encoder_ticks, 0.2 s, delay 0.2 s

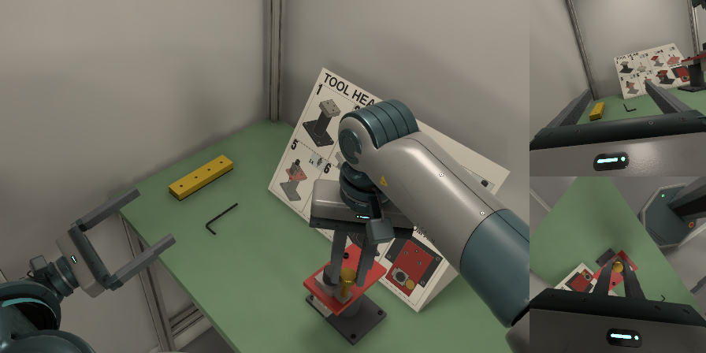R joints 97 61 -88 127 -82 95 38, 467 -309 195, -1 0 -100, -47 88 1, 25. L joints -35 2 -17 132 -37 6 24, 421 87 99, 93 -28 23, -27 -96 -10, 128. Torso joints 719. Base. Camera 58 -461 788, 58 44 -69, 60 -80 0
3148,2747,1051,3493,1116,3127,2481,25,1654,2070,1859,3551,1629,2119,2320,128,719,0,0,2048

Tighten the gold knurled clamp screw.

3164,2749,1029,3493,1117,3118,3181,0,1655,2070,1859,3551,1629,2117,2320,128,719,0,0,2048
